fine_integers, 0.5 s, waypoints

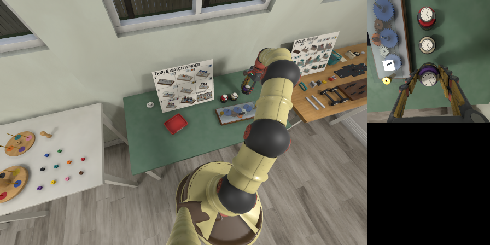R 701 -351 95, -1 1 -100, 99 14 -1, 56. Base. Camera 46 181 887, 47 -4 -88, -9 -100 0
70107,-35121,9491,-20500,-23675,27,5642,0,0,0

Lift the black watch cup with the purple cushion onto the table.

70180,-35209,4331,-20525,-23702,45,4901,31,68,2
